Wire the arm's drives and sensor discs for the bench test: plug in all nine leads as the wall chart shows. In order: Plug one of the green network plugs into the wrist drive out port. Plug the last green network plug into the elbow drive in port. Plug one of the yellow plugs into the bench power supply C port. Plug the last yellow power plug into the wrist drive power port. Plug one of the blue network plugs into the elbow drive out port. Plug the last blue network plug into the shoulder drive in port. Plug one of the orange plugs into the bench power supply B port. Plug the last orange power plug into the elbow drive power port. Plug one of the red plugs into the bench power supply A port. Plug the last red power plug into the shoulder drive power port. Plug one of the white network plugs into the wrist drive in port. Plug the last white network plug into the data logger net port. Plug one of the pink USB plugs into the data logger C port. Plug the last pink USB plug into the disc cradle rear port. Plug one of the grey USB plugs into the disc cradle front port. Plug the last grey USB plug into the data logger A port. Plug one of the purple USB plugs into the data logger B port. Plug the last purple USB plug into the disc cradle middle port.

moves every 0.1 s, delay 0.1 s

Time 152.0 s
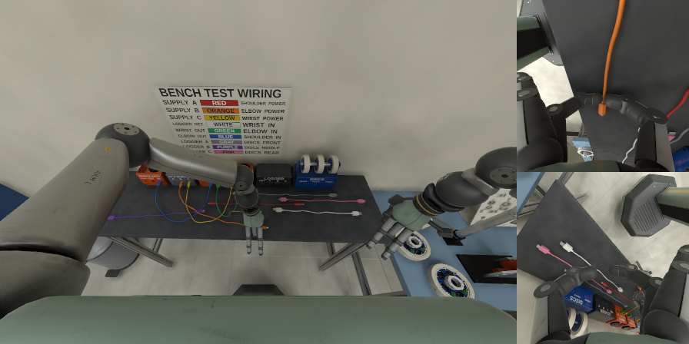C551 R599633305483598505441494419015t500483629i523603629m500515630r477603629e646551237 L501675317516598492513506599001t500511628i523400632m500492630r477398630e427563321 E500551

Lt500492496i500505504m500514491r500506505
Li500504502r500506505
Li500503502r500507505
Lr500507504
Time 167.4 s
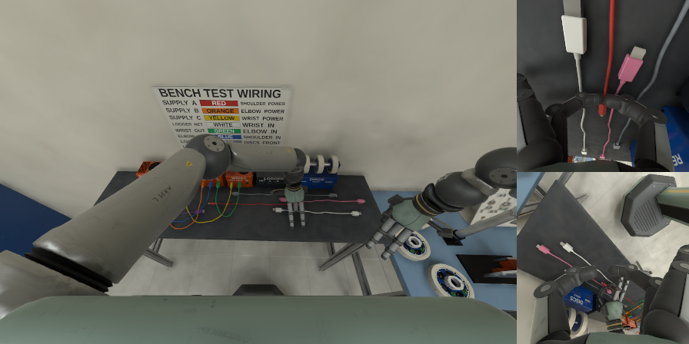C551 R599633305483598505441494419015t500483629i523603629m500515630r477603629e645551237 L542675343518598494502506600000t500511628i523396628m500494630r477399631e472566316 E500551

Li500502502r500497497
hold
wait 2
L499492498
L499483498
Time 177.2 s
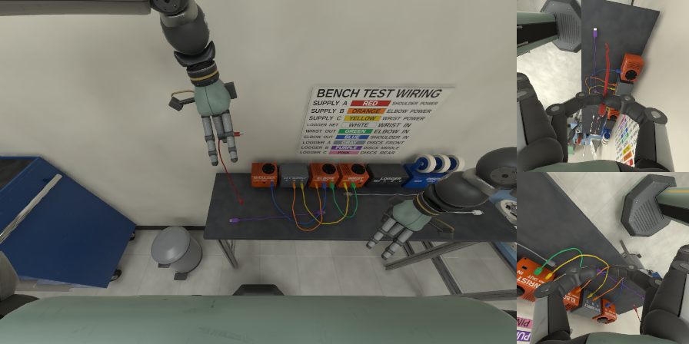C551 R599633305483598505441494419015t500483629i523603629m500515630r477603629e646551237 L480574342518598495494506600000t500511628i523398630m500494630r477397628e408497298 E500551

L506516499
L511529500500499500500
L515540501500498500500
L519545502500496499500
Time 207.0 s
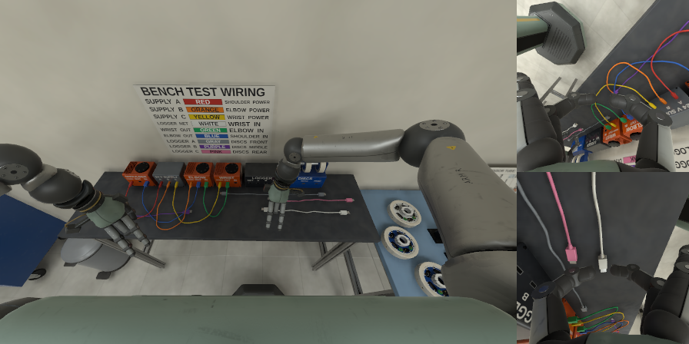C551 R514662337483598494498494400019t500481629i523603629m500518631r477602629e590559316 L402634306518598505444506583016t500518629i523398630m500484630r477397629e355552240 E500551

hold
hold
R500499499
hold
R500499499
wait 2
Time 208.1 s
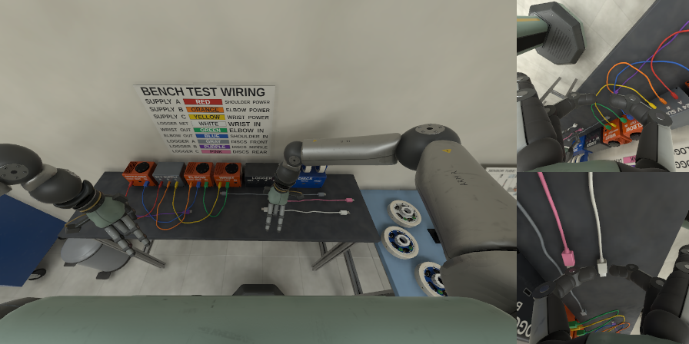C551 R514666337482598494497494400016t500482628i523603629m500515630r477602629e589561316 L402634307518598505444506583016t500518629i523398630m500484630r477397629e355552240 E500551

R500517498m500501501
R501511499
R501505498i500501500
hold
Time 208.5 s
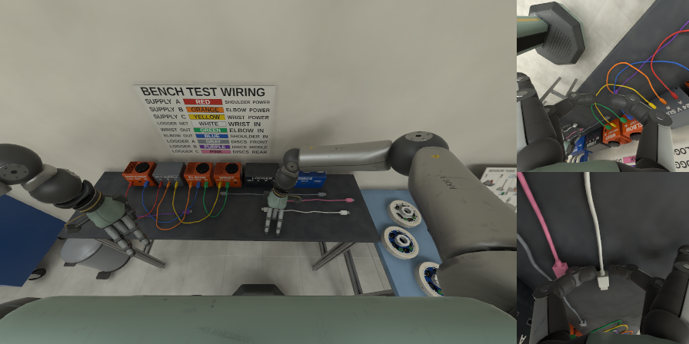C551 R514672337482598495497494400016t500483628i523602630m500516631r477602630e588566316 L402634306518598505444506583016t500518629i523398630m500484630r477397629e355552240 E500551

hold
Rt500500501
Rt500501501m500498500r500501499
R500500499t500504501m500495500
Rt500504501
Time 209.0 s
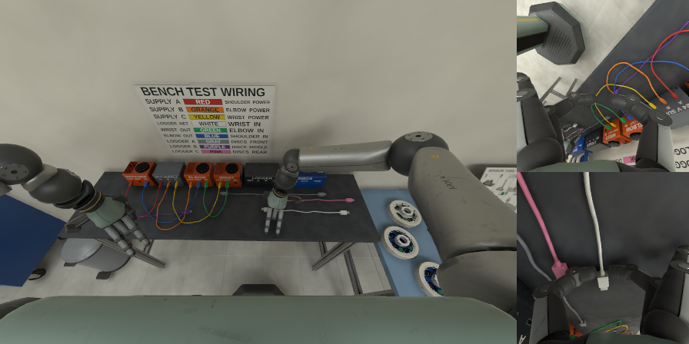C551 R514672337482598495496494400015t500483628i523602630m500515631r477601631e588566316 L402634307518598505444506583016t500518629i523398630m500484630r477397629e355552240 E500551

Rt500504501m500495500
R500501498t500503500m500495500
Rt500503500m500495500
Rt500503501m500495500
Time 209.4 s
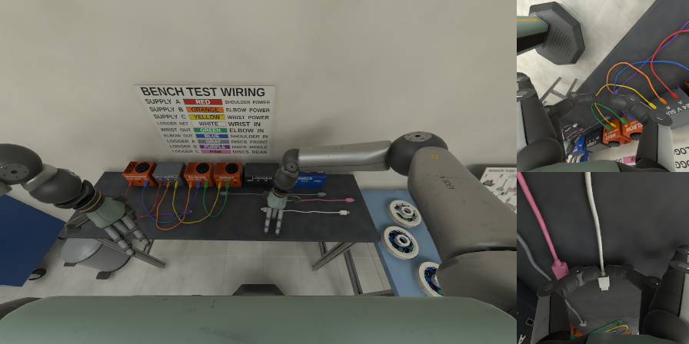C551 R513673337482598495497494400005t500487628i523602630m500509631r477601631e587566316 L402634307518598505444506583016t500518629i523398630m500484630r477397629e355552240 E500551

Rt500503501m500499500
Rt500502499i500500499m500494497r500501499
Rt500506496i500497502m500488493r500498502
Rt500508494i500494505m500484489r500495504
Rt500508495i500494505r500493506
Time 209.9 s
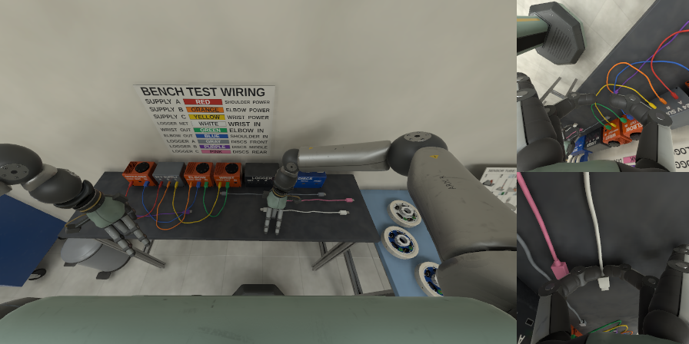C551 R513673337482598495497494400000t500489628i523599632m500507631r477600632e587566316 L402634307518598505444506583016t500518629i523398630m500484630r477397629e355552240 E500551

Ri500494505m500485491r500493506
Ri500493505r500493505
Ri500505495r500503497
Ri500508493r500503497
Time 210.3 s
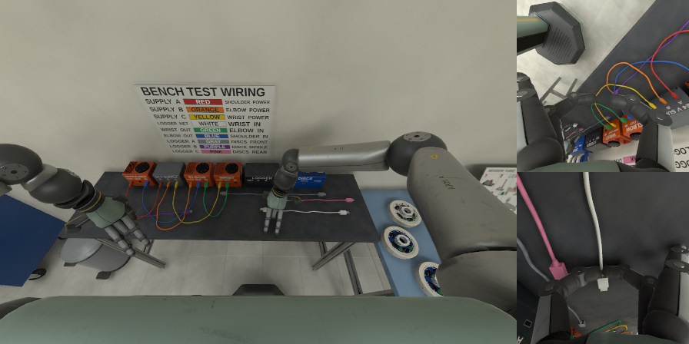C551 R513673336482598494497493400000t500489628i523596635m500506630r477592638e587566316 L402634307518598505444506583016t500518629i523398630m500484630r477397629e355552240 E500551

R501500500i500506495r500504497
Ri500499501r500504497
Ri500498502
Ri500499501
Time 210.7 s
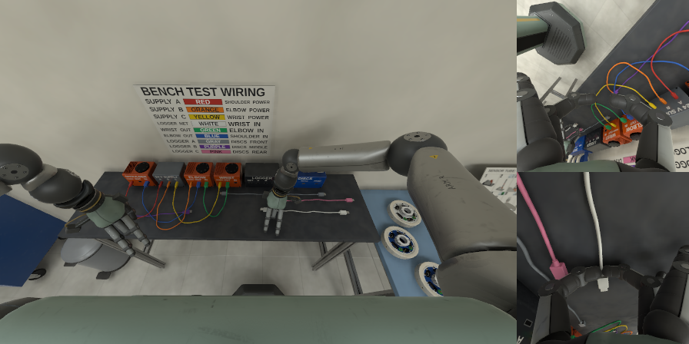C551 R513673336482598494497494400000t500489628i523602630m500506630r477590639e587566316 L402634307518598505444506583016t500518629i523398630m500484630r477397629e355552240 E500551

Ri500499500
hold
hold
hold
R501492500
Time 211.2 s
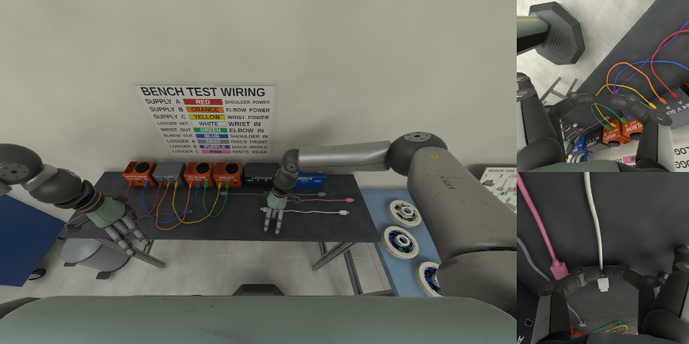C551 R513673337482598495497494400000t500489628i523599632m500506630r477592638e587566316 L402634307518598505444506583016t500518629i523398630m500484630r477397629e355552240 E500551

R500483500500501500500
R496475500500507500500e501486502
R492472500500513500500e498486503
R489473501500516500500
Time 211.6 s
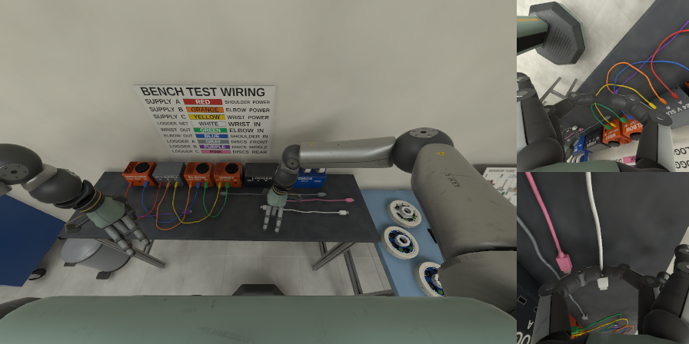C551 R512667337482598495492494401000t500489628i523599631m500506630r477592638e588562316 L402634306518598505444506583016t500518629i523398630m500484630r477397629e355552240 E500551

R487479501500517500500
R486484502500518500500
R486488502500518500500
R486492501500518500500
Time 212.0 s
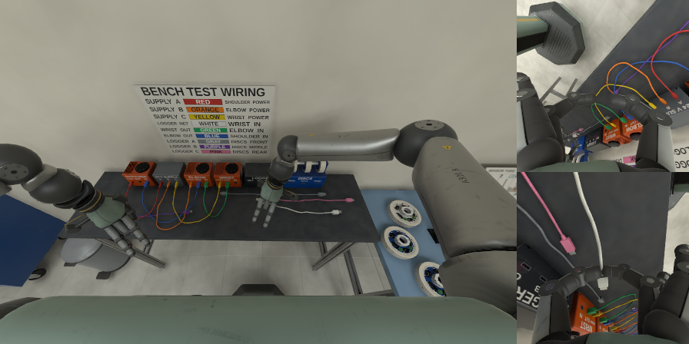C551 R507657338481598500467494406000t500489628i523599631m500506630r477592638e587559317 L402634307518598505444506583016t500518629i523398630m500484630r477397629e355552240 E500551

R485494501501518500500
R485497501501518500500
R485498502500518500500
R485498502500518500500
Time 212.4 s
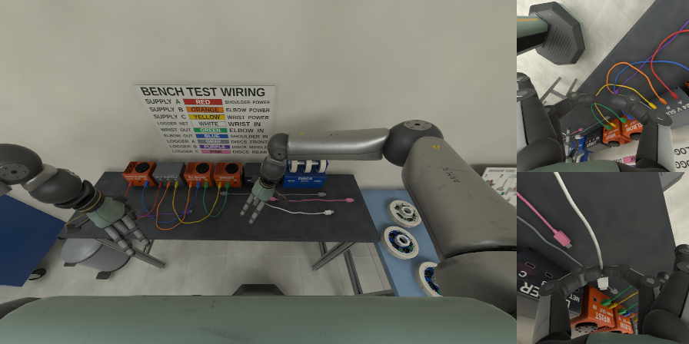C551 R500655339482598505442494419000t500489628i523599631m500506630r477592638e581561319 L402634307518598505444506583016t500518629i523398630m500484630r477397629e355552240 E500551

R484499503501519500500
R483500503501519501500
R484501503500518501500
R483501503500518500500
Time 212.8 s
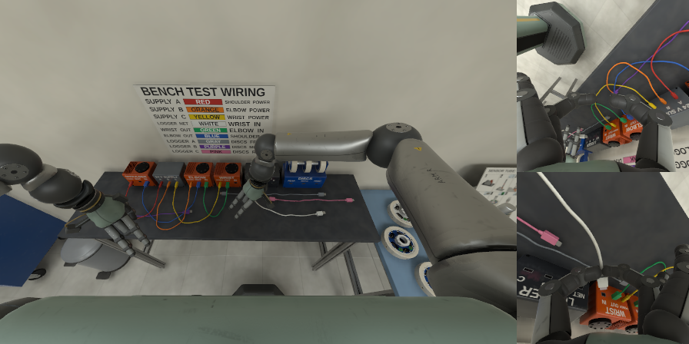C551 R493655341484598510422494438000t500489628i523599631m500506630r477592638e574563320 L402634306518598505444506583016t500518629i523398630m500484630r477397629e355552240 E500551

R482503504501518500500e474503502
R481504504501518500500
R482505505500518500500
R481506505500519500500
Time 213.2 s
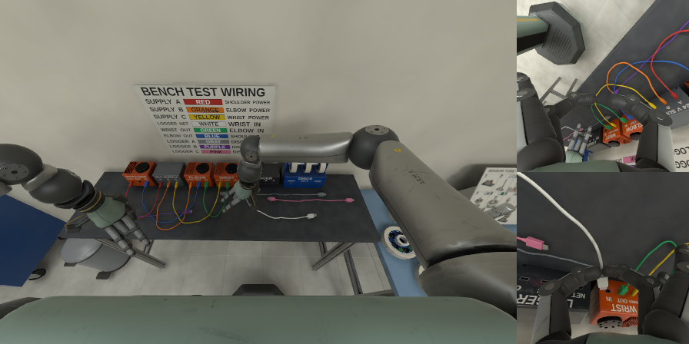C551 R485656343488598514408494461000t500489628i523599631m500506630r477592638e564565321 L402634307518598505444506583016t500518629i523398630m500484630r477397629e355552240 E500551

R481507506501518500500
R482509508501517500500
R484511509501516501500
R489511508501512501500
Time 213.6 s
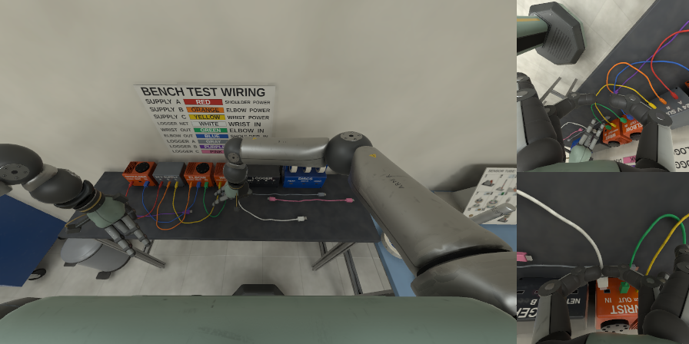C551 R476660346492598517401494488000t500489628i523599631m500506630r477592638e551569320 L402634306518598505444506583016t500518629i523398630m500484630r477397629e355552240 E500551

R495509506501507501500
R499505504
R501502501500501500500
R501500500500501500500
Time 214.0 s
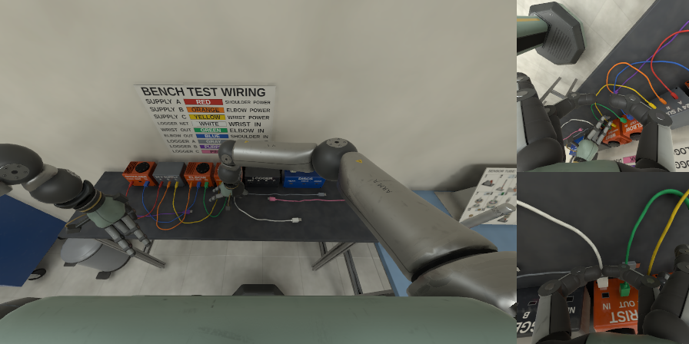C551 R473664349493598518400493501000t500489628i523599631m500506630r477592638e546572318 L402634306518598505444506583016t500518629i523398630m500484630r477397629e355552240 E500551

R500500499
hold
R501499499
hold
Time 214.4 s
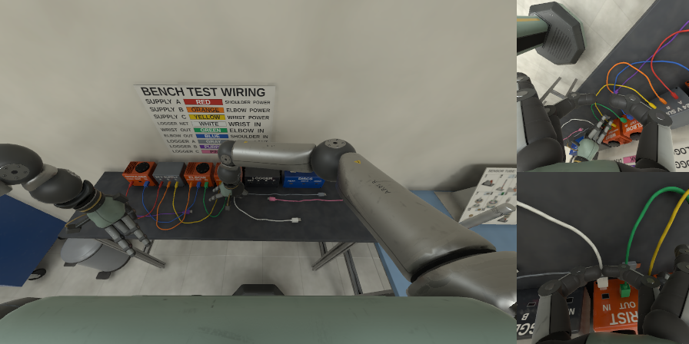C551 R473665350494598518400493502000t500489628i523599631m500506630r477592638e545572318 L402634306518598505444506583016t500518629i523398630m500484630r477397629e355552240 E500551

hold
R501498506501498500500
R501497512502497500500
R501497513
R501498511501499500500
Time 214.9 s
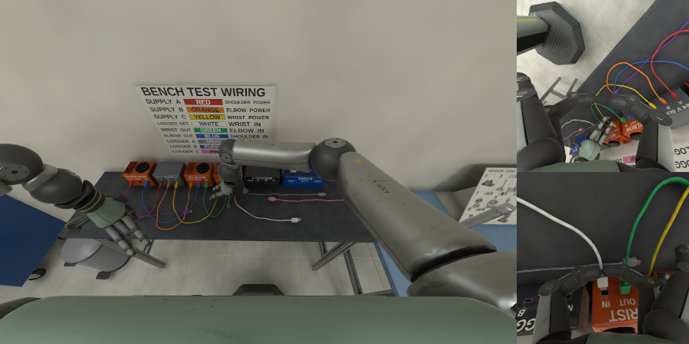C551 R473664353493598519400494499000t500489628i523599631m500506630r477592638e545571318 L402634307518598505444506583016t500518629i523398630m500484630r477397629e355552240 E500551

R501498509
R501498507
R501498504
hold
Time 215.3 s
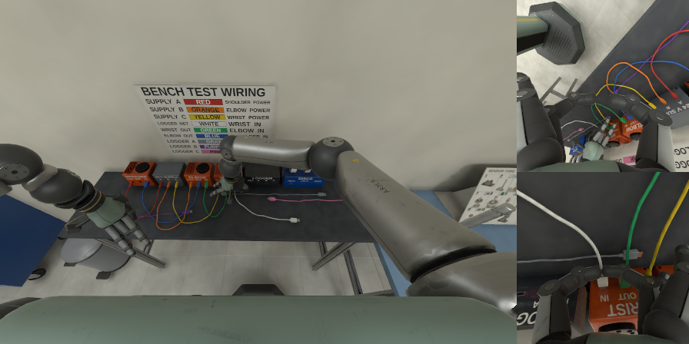C551 R472664357493598520400494498000t500489628i523599631m500506630r477592638e544571318 L402634306518598505444506583016t500518629i523398630m500484630r477397629e355552240 E500551

hold
hold
R502500505503500500500
R502501508504500500500
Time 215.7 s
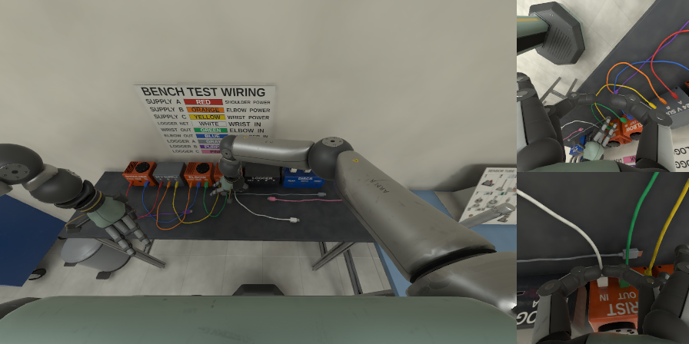C551 R472664357493598520400494498000t500489628i523599631m500506630r477592638e543571318 L402634307518598505444506583016t500518629i523398630m500484630r477397629e355552241 E500551

R503499508498498500500
R504495508492497500500
R501496508495503501500
R498499508502508501500i500497503r500503497
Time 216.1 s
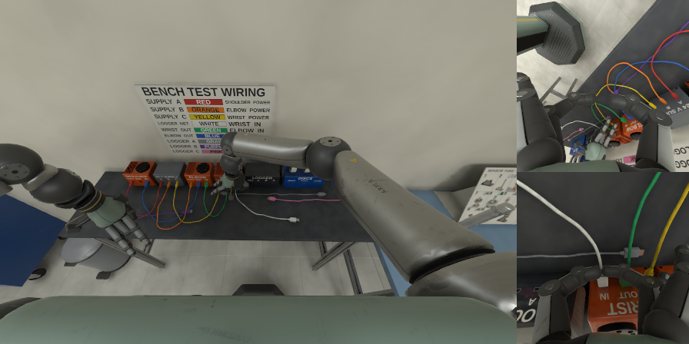C551 R473664359493599515400493495000t500489628i523599631m500506630r477593638e542570319 L402634307518598505444506583016t500518629i523398630m500484630r477397629e355552241 E500551

R500500507505504500500
R503499503503498500500
R504499503502498500500i500497503 L501499499
R503499503501499500500r500504497
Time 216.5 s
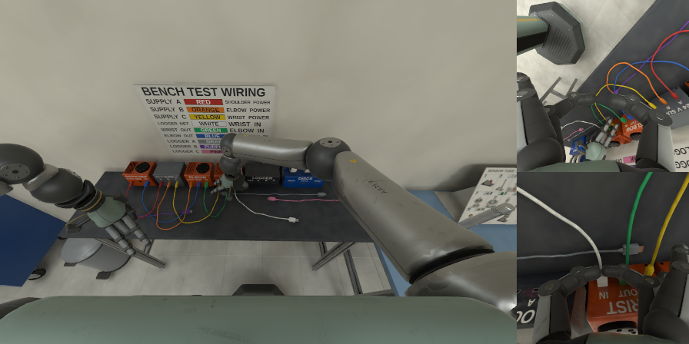C551 R472664360493598519400493498000t500489628i523597634m500506630r477591638e542571318 L402634307518598505444506583016t500518629i523398630m500484630r477397629e355552241 E500551

Ri500501500
hold
hold
R503498500
R502498497
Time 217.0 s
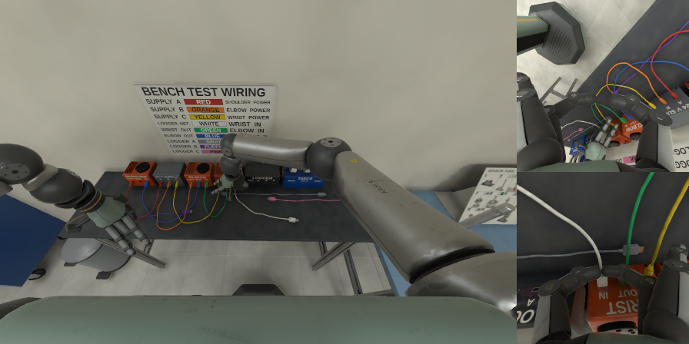C551 R472664360493598519400493498000t500489628i523596635m500506630r477593638e542571318 L402634307518598505444506583016t500518629i523398630m500484630r477397629e355552241 E500551

hold
hold
R502498498
hold
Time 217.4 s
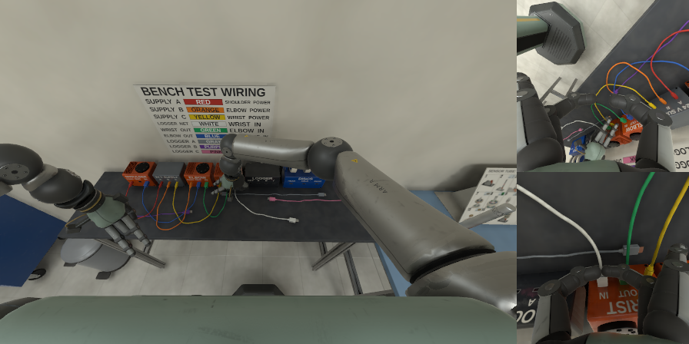C551 R472664359493598519400493498000t500489628i523596635m500505630r477593637e543571318 L402634306518598505444507583016t500518629i523398630m500484630r477397629e355552240 E500551

Rt500500501i500504497m500503500r500505496 Lt500502500m500498501
Rt500497501m500509500
Rt500493501i500504497m500513500
Rt500492500i500505496r500504497
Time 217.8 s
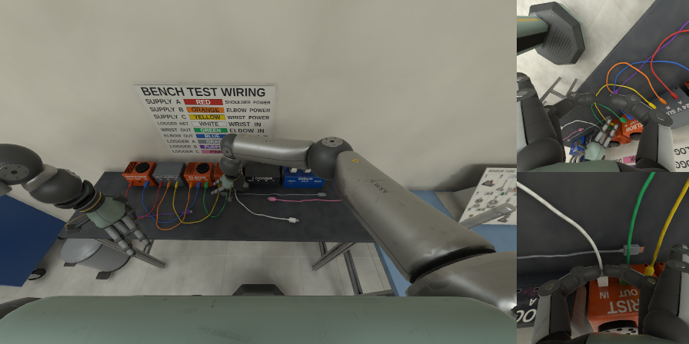C551 R473664359493598519400493498003t500488629i523598633m500508631r477594636e543571318 L402634306518598505444506583018t500519629i523398630m500483631r477397629e355552240 E500551

Rt500495500m500504500r500504497
Rt500499500r500504497
R501498499m500498500r500504496
R501491498499500500500t500501500r500504496
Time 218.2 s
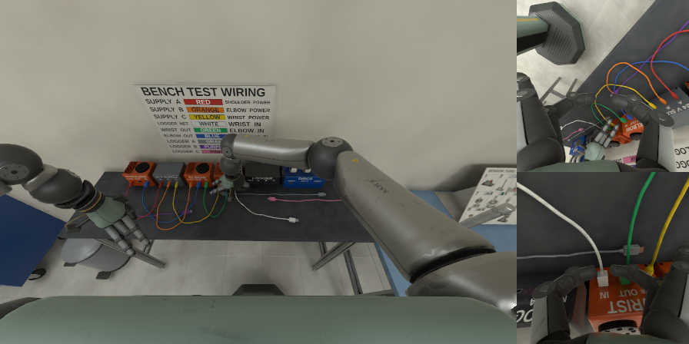C551 R473664359493598520400493498018t500482629i523602630m500517631r477598633e543571318 L402634306518598505444506583019t500519629i523398630m500482631r477397629e355552240 E500551

R503483496499499500500e501489503 L503499499
R511476486499495499500r500502498e514485506 L510500500500501500500
R519473475499491500500r500505496e527479509 L519502501500503500500
R528473468499489500500e539475508 L534503504500506500500
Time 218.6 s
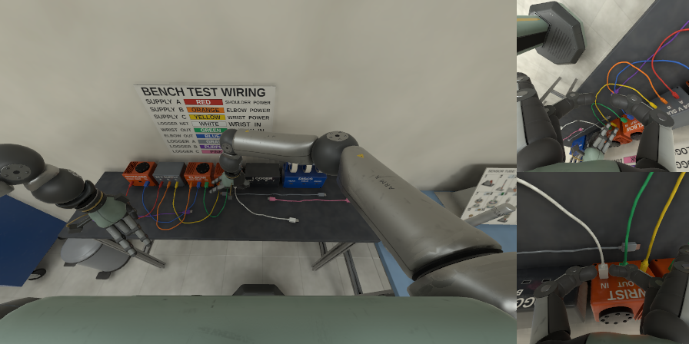C551 R474658356493598518400494495015t500483629i523603629m500516631r477597634e547567319 L404634307518598504444507583019t500519629i523398630m500482631r477397629e356551241 E500551

R536477465499488500500e542470506 L546504506500508500500
R543483468499488500500e548475502 L552506508501509500500
R549488474499489500500r500502498e550483498 L554508508501509500500
R551491478499490500500e553490493 L554507507500509500500e520489557
